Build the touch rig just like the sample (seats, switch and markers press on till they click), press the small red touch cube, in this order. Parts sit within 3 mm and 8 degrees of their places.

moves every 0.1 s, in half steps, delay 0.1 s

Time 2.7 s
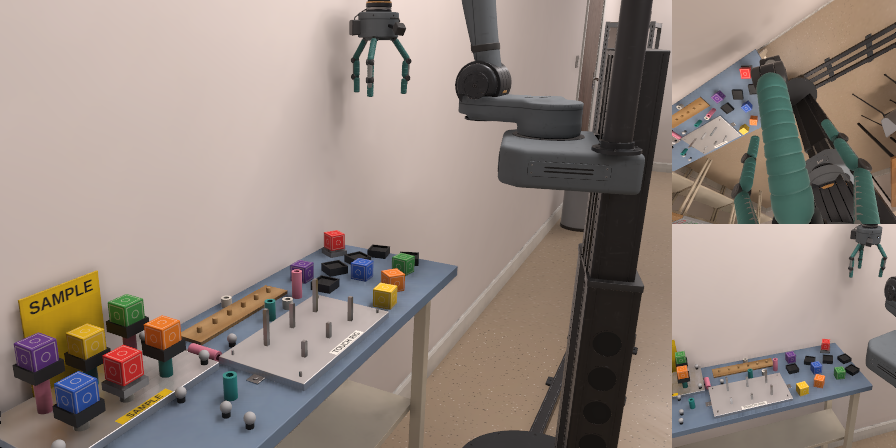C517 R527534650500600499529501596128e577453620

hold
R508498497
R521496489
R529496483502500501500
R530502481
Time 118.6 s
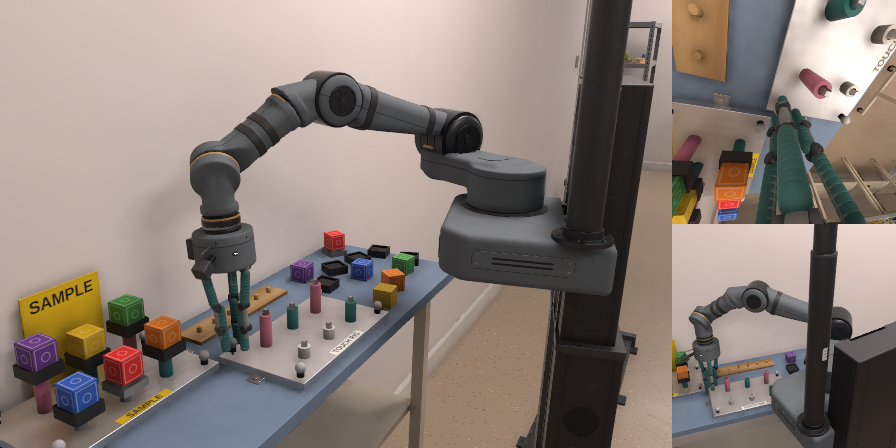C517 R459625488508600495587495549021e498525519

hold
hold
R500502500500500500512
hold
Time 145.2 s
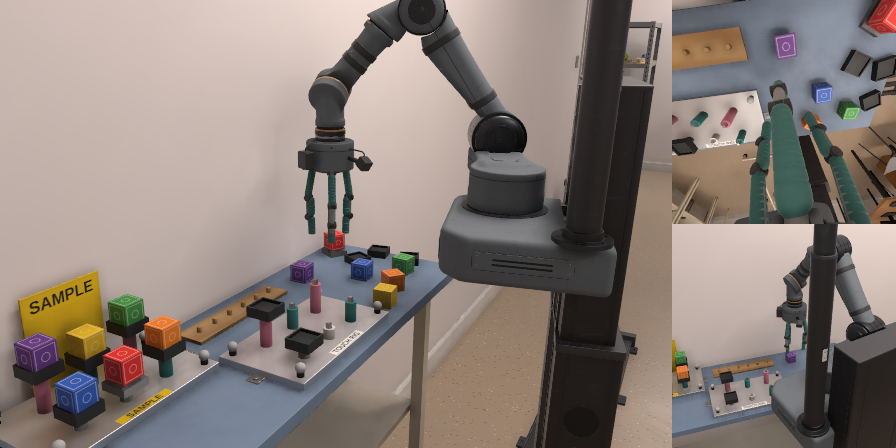C517 R502600577500600499490501599070e544487568

R544500598503496500500
R546502596501496498500
R546504596500496500500
R546508596500496500500
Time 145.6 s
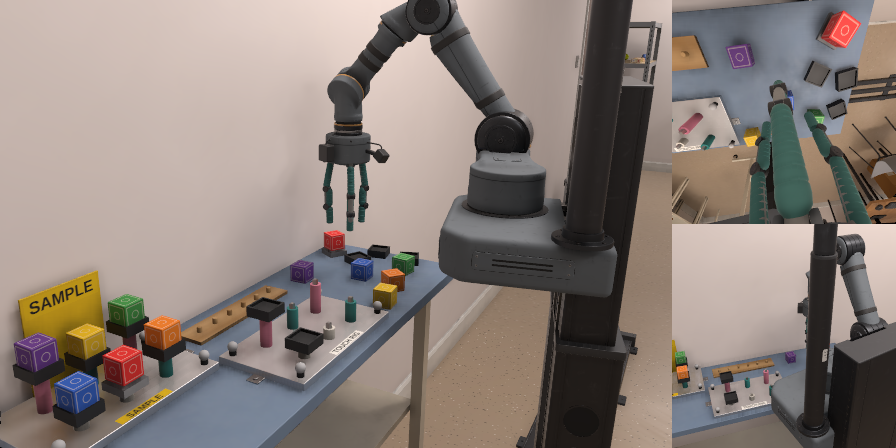C517 R510601596500600499486501599070e550487578

R546514596503496500500
R544520595503496500500e521524548
R541530592503496500500e515532553
R541544587e511538555
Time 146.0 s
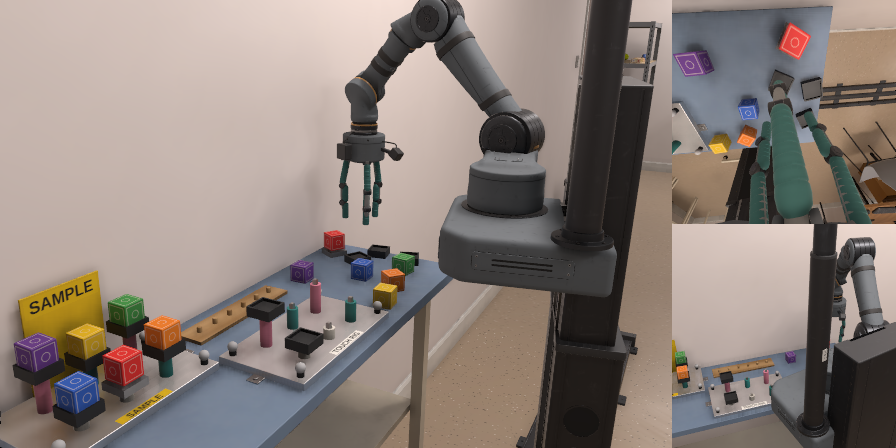C517 R520605616499600499483501599070e554492589

R531562570503498500500
R523574552
R512568529502498501500
R505552510
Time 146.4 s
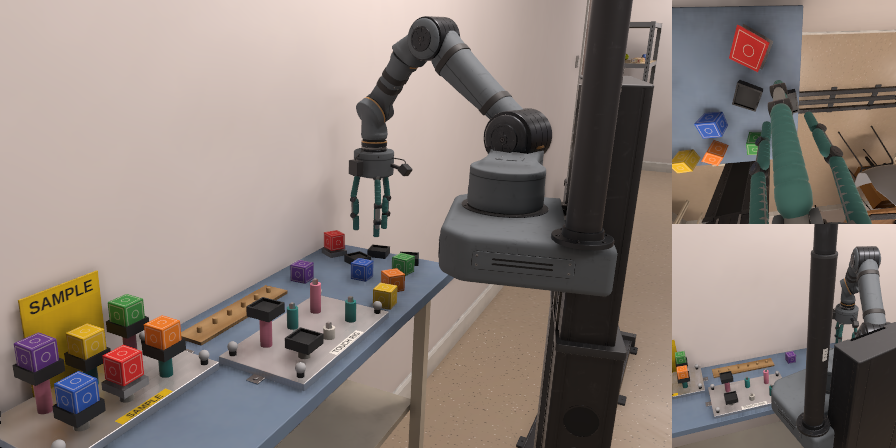C517 R525621629499600499482501598070e553502600

R499528502
R498510499
R498502499
hold
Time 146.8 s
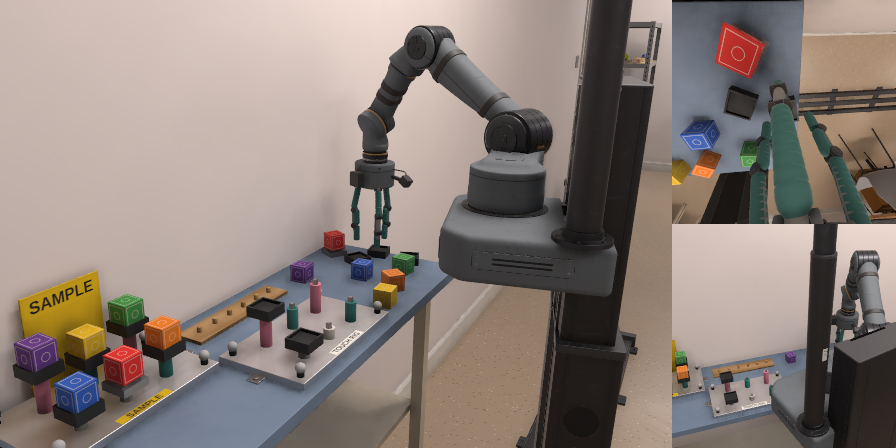C517 R525623629499600499482500598070e552504601

hold
R498518499
R497534497501500498493
R497538497
R497530500
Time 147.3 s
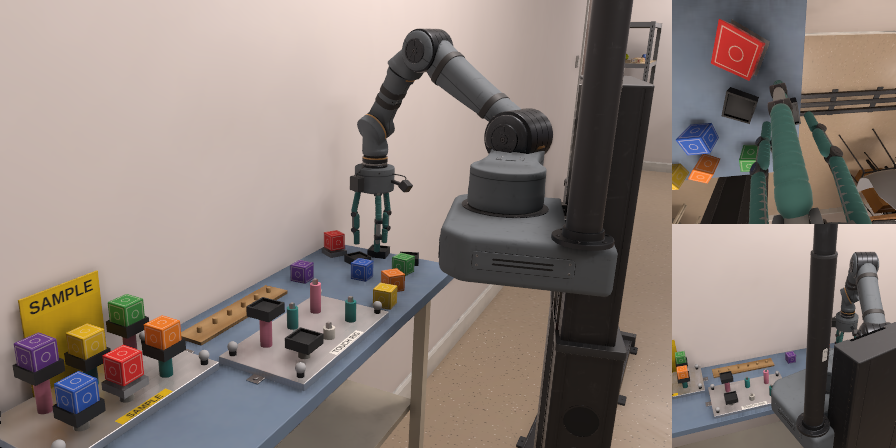C517 R525628628500600500482500598067e550508603

R500516500
hold
hold
R500500500500500500490
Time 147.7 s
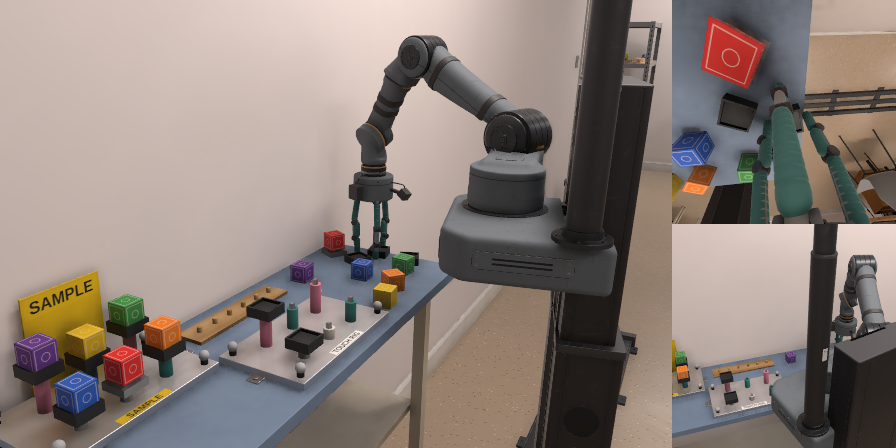C517 R525631628500600500482500598063e549509603

R500500500
hold
hold
hold
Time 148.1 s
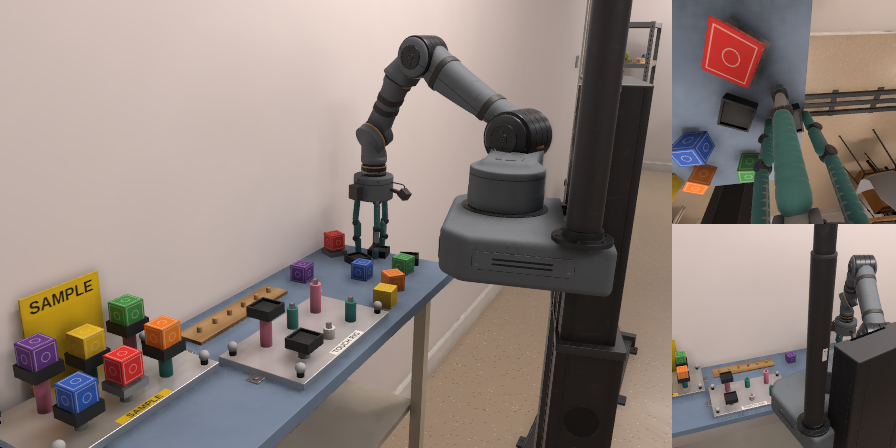C517 R525631628500600500482500598057e549509603

R500500500500500500496
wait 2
R498478499
R497456495
R493434478
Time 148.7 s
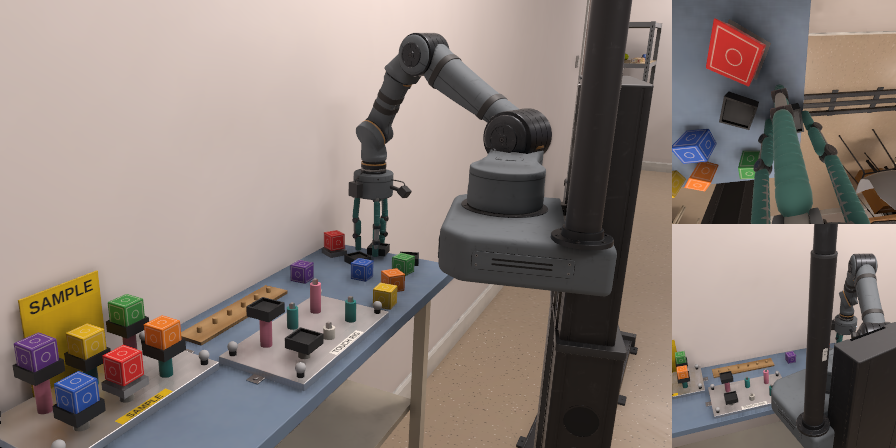C517 R524626628500600500482500598057e550506602

R483422459498502499500
R472426438498504499500
R465442421498504499500
R460458412498504499500
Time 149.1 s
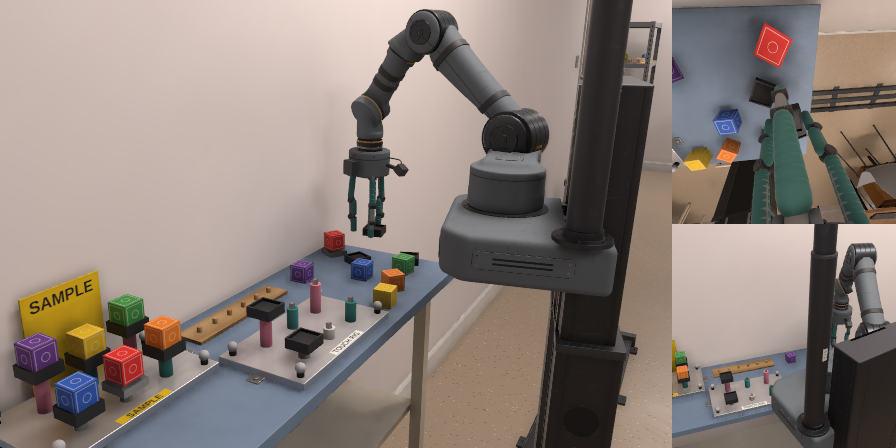C517 R518610613500600501484499599057e552494590

R457470406498506499500e486476443
R457480404498506499500e485484444
R457486404497504500500
R456492402497504500500
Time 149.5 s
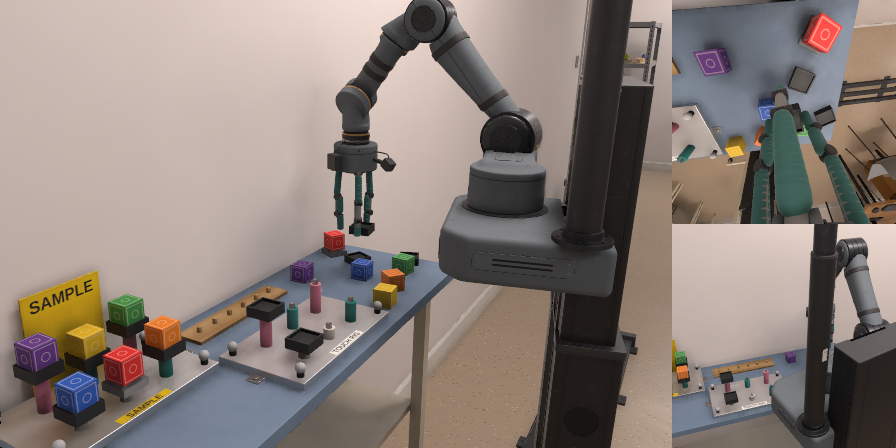C517 R509606592500600500488500599057e548490578

R456496402497506500500
R456498402500506500500
R458498402500504500500
R458500402497504500500
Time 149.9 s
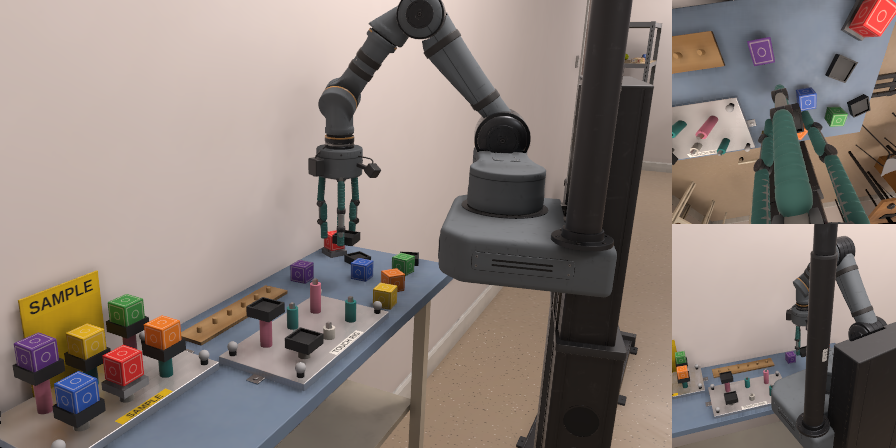C517 R501605573500600501492499600057e541488567

R456500402497506500500
R456500402e470510452
R456500402499504502500
R457500404499506502500
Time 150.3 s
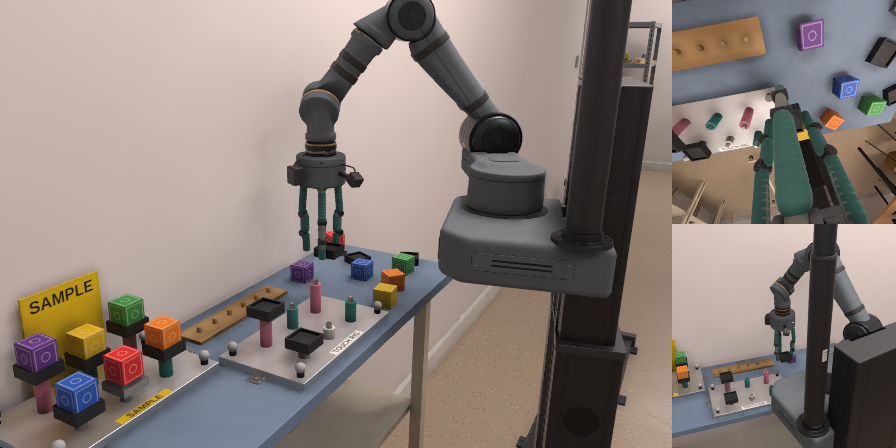C517 R491605549500600500496500600057e534490556

R456500402
R456500402499504502500
R457500404499504502500
R460508406
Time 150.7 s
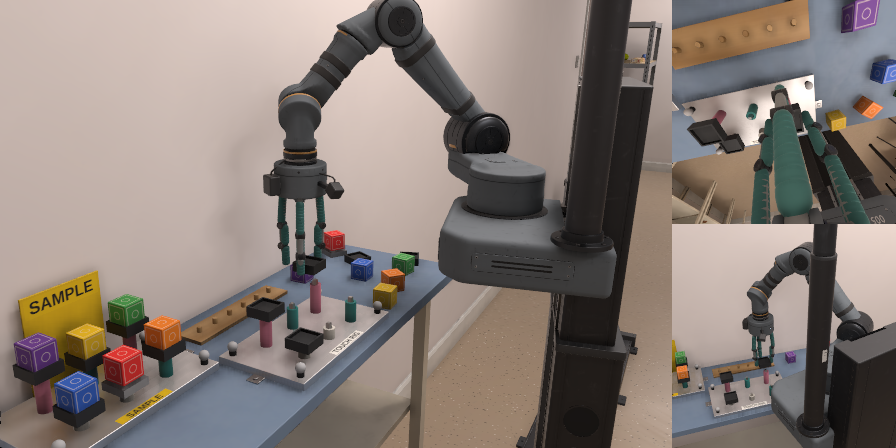C517 R483605530500600500499500600057e525493545

R462518416499502502500
R474530445e474530466
R490536478
R500526497
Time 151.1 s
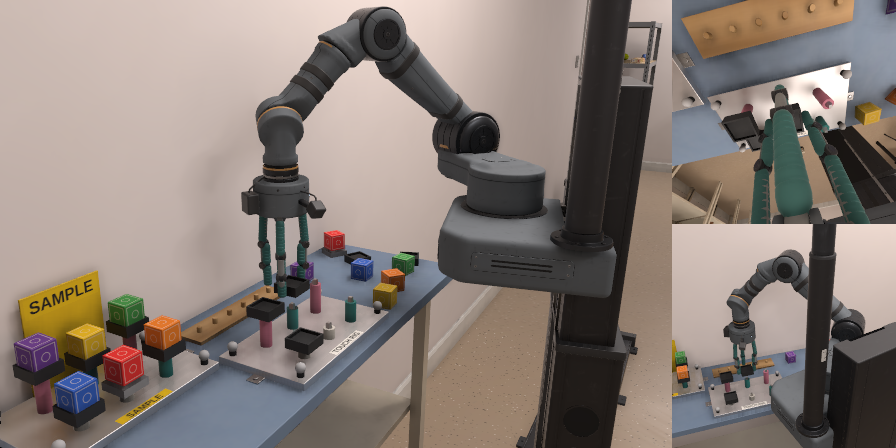C517 R478612517500600501500499600057e518499536

R500512503
hold
hold
hold
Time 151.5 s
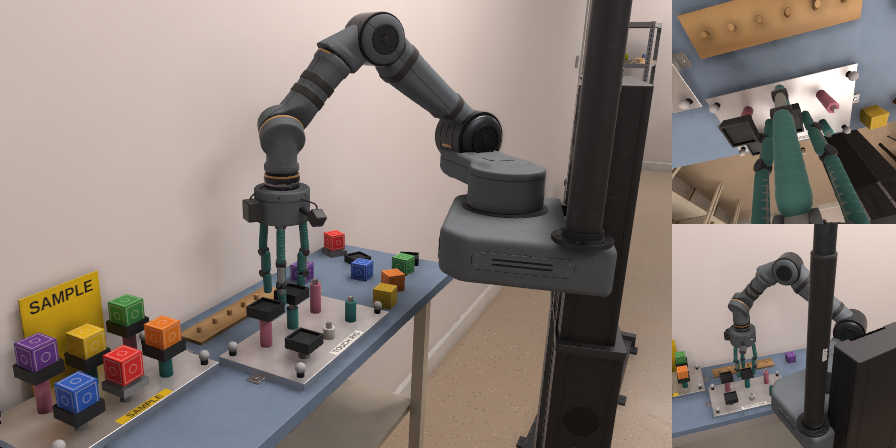C517 R477613518500600500500500600057e518500537

R502506501498502499490
R502512501
R500514500500500500500
R500512500
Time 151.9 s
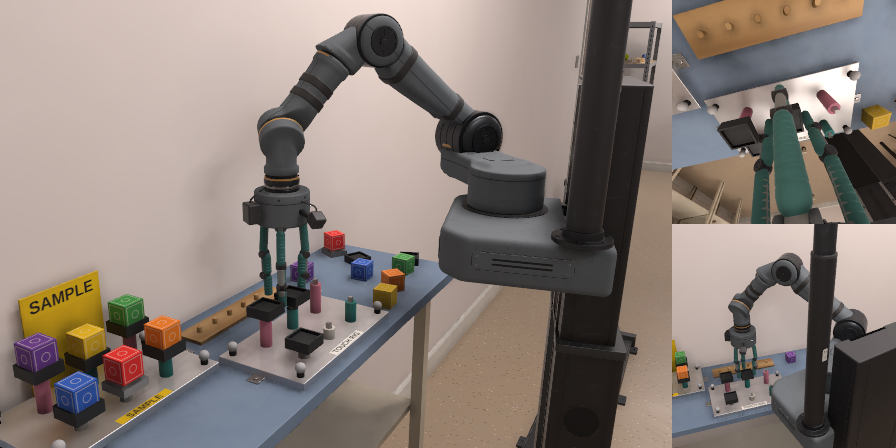C517 R478615518500600500501500600056e517501536

R500514500
R500518500
R500518500
R500516500
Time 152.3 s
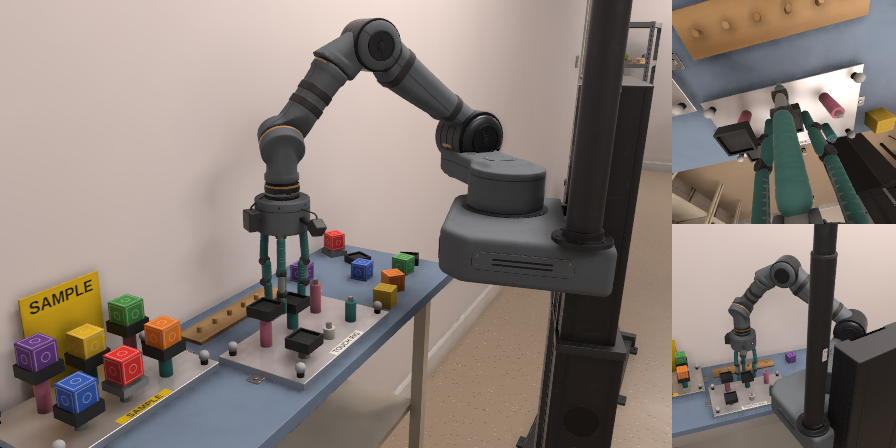C517 R478617518500600499501501600056e516503536

R500518500
R500518500
hold
hold
R500506500
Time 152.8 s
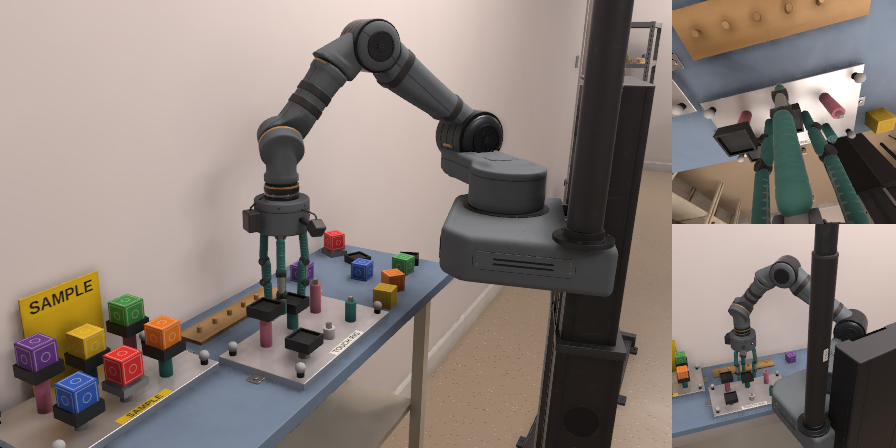C517 R478618518501600499501501600056e515503536

R500498500
R500496500
hold
hold
R500498500
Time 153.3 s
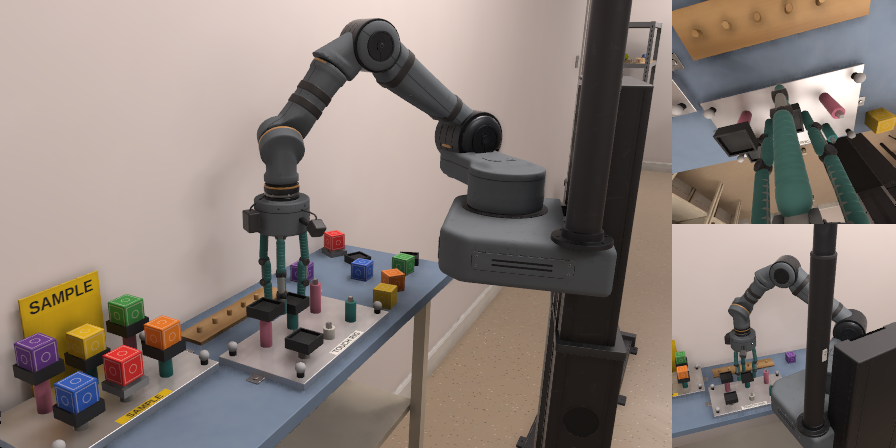C517 R478618518500600500501500600056e516503536

R500500500500500500511
hold
hold
hold
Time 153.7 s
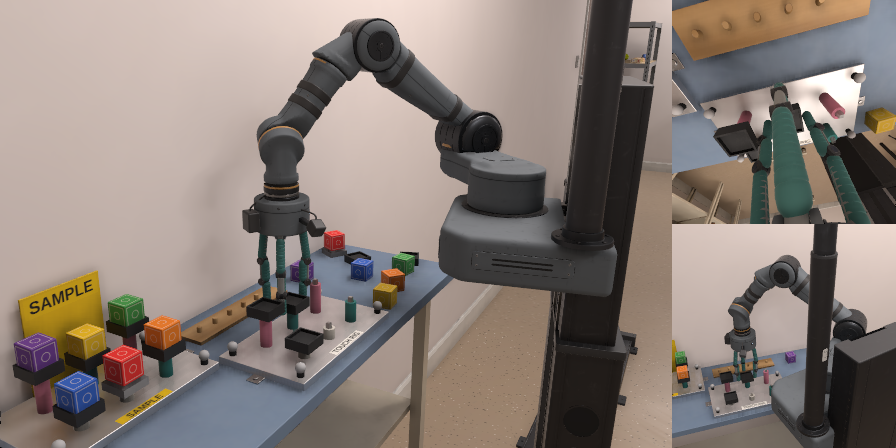C517 R477618518500600500501500600067e516503536

hold
hold
R500480500500500500503
R502458504
R512442526
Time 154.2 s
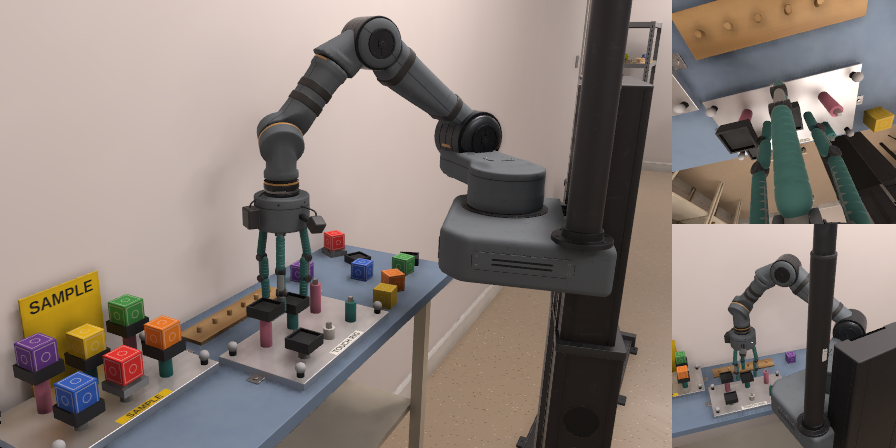C517 R477613518500600500501500600071e518500537

R525440554
R533456577500498500500
R540476591
R543492596
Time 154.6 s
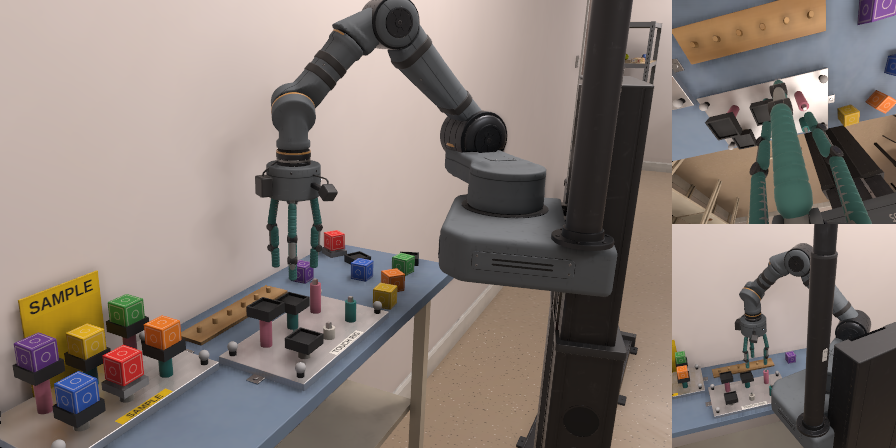C517 R484603533499600499500501600070e527492547

R543498596501498498500e544490550
R543500596
R544500598501498498500
R542500598
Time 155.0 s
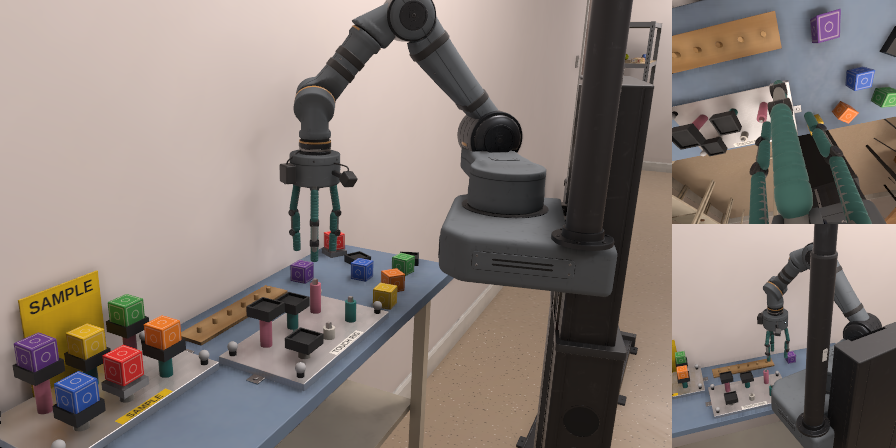C517 R493603555500600499498501600070e537489558

R542500598501498498500
R543500596
R543500596501498498500
R543502596
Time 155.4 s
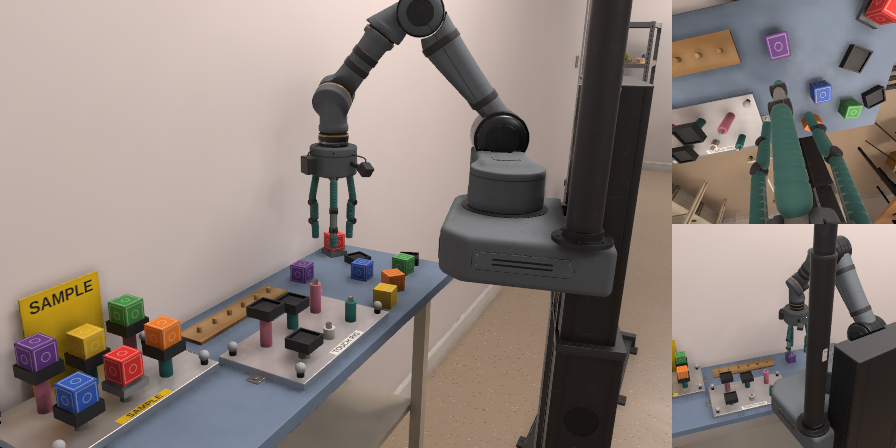C517 R503603579500600499496501600070e543488569

R543504596501498498500
R543508596
R543514596
R541524595503498500500e517524550
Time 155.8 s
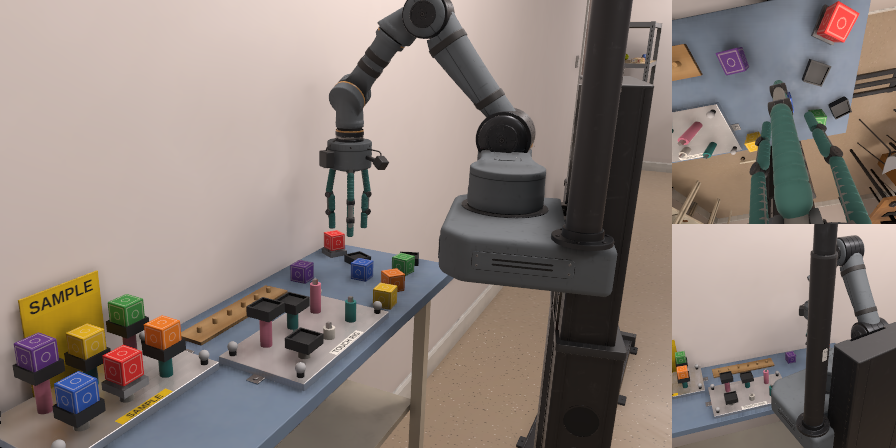C517 R511605597500600499495501600070e548489580

R538536590e515532550
R533554574500498500500
R525568557
R513564533
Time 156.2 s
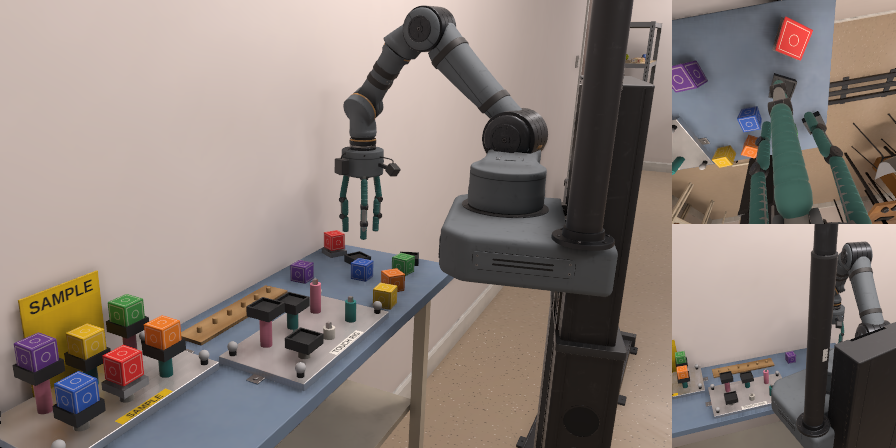C517 R518616614500600498494502600070e549498592

R504548511
R500526500
R500512500
hold
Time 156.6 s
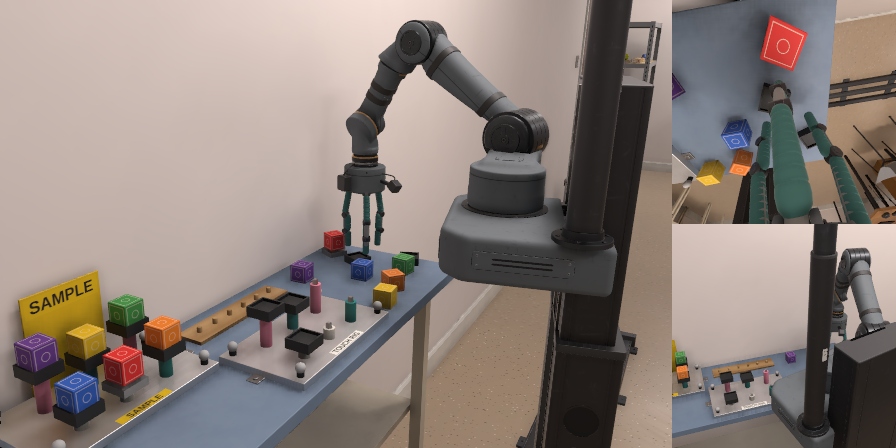C517 R519623615500600499494501600070e547502594

hold
hold
R498516499
R498532499502500501493
R498536499
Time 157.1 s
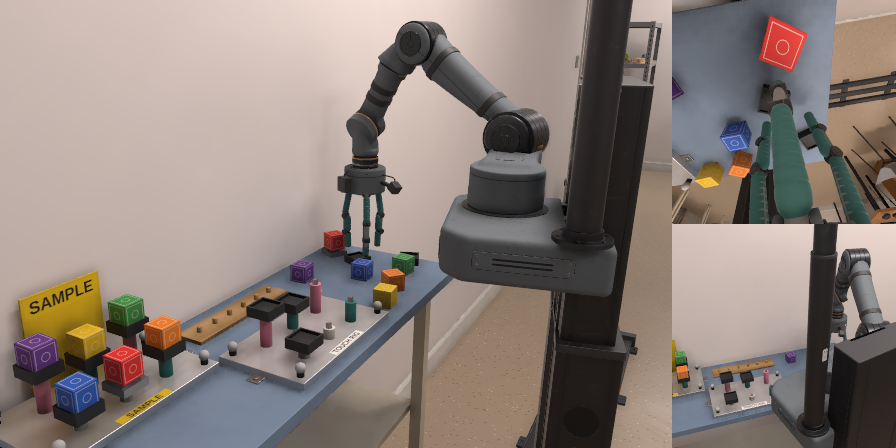C517 R519626615500600499494501600070e545504595

R500530500
R500518500
hold
hold
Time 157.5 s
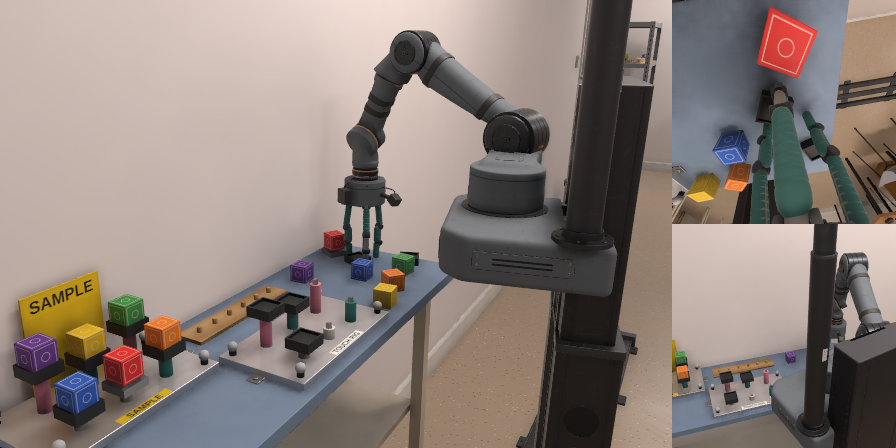C517 R519631615500600500494500600063e544507596

R500498500500500500490
hold
hold
hold
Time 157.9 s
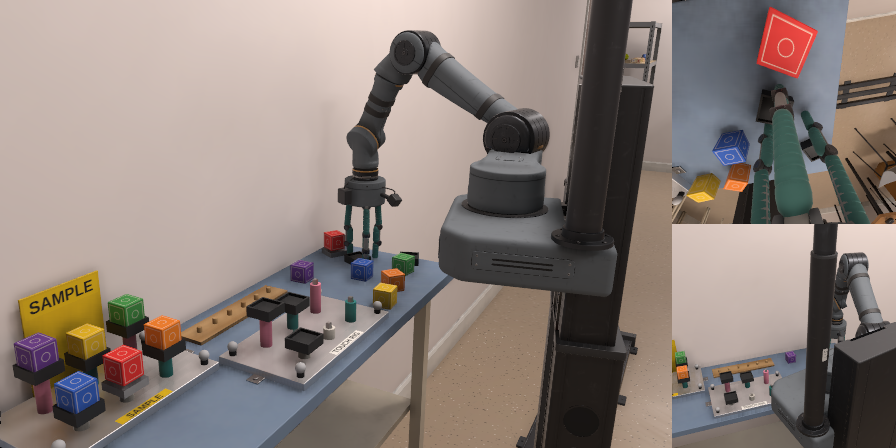C517 R519631615500600500494500600057e544507596

hold
R500500500500500500496
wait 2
R500480497500498500500
R499458492500496500500
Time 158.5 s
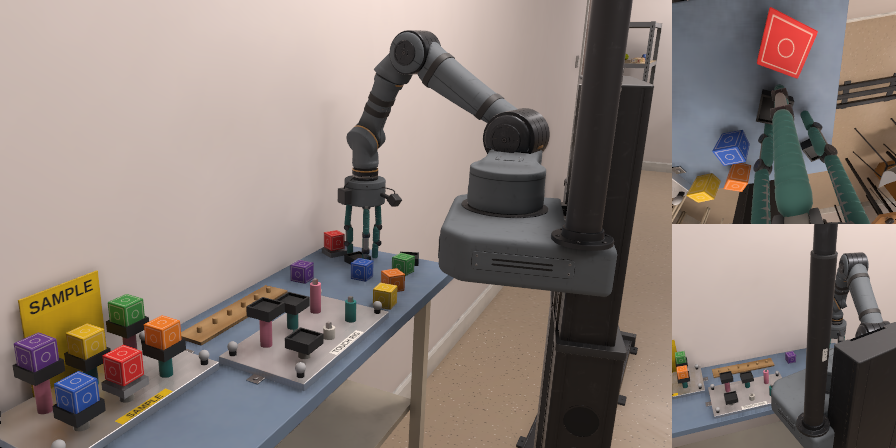C517 R519628615499600500493500600057e545506596

R498436472500494500500
R495426451498490499500
R494434428500488497500
R491452410498486499500e516458437
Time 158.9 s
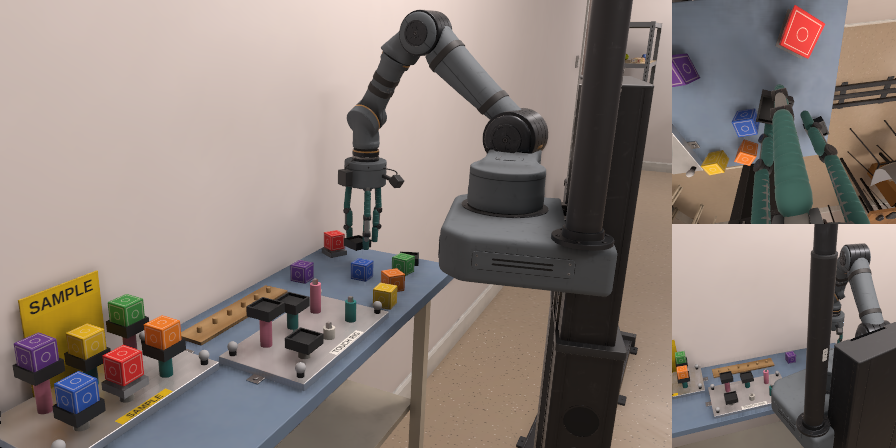C517 R518615605499600500487500599057e549494586

R489468400498486499500e510472437
R491478396498484499500
R489486394498484499500
R489494394497484500500
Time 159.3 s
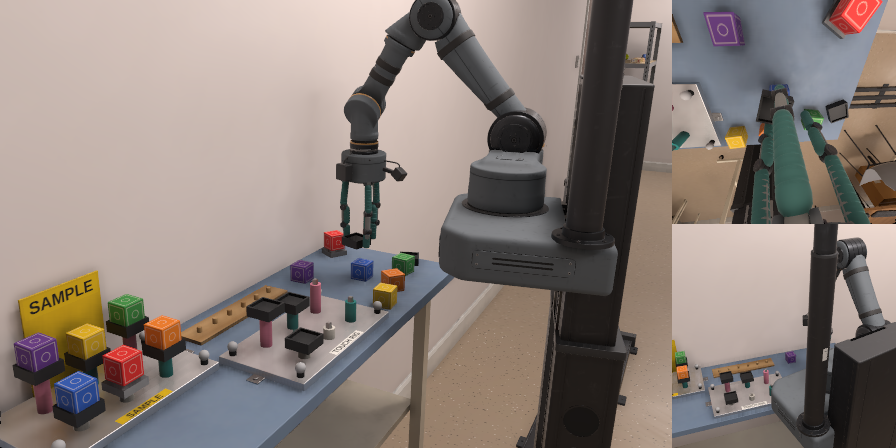C517 R516609580500600501474499597057e550488572

R489498394497482500500
R489500392497482500500
R489500392498484499500
R489500392498486499500
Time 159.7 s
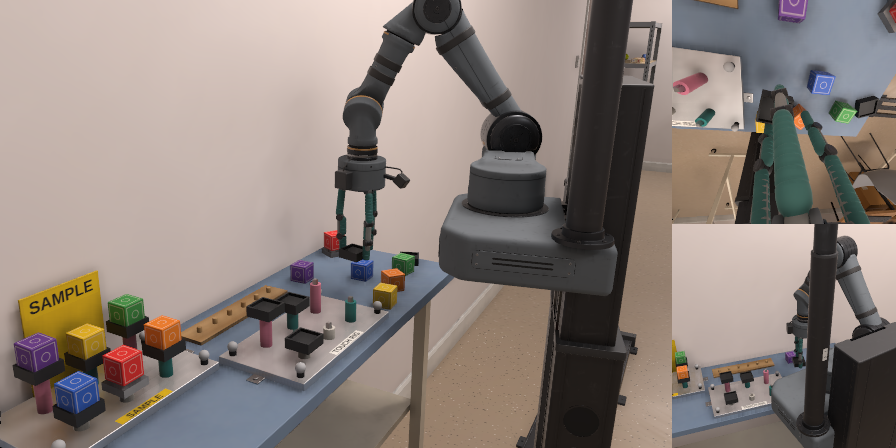C517 R514609560500600501463499593057e548486560

R489500392497486500500
R490502393496486499500e488506450
R491502396497488497500
R490502403498490499500
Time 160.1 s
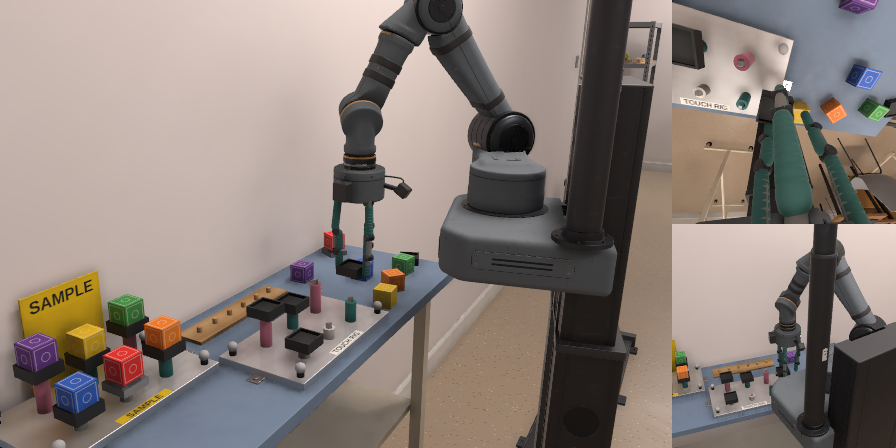C517 R512609537500600501454500589057e545487548

R491512431497492500500
R496522462497496500500
R499516486
R500508497
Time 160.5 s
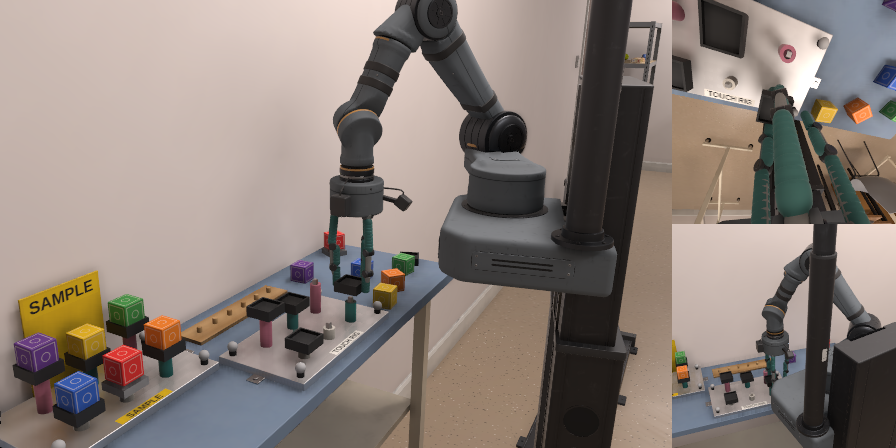C517 R511612527500600500451500587057e541489542

hold
hold
hold
R499506502500500500490
R500514500500502500500
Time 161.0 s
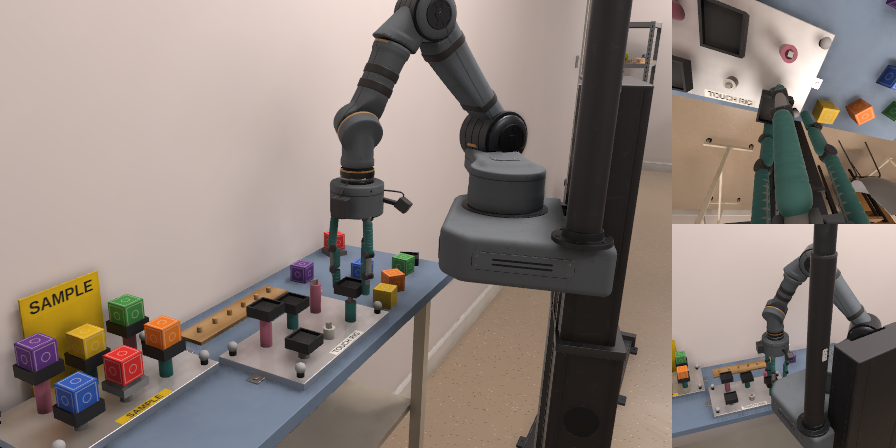C517 R511613527500600500451500587057e541490542

R500516500
R500512500
R500514500
R500518500
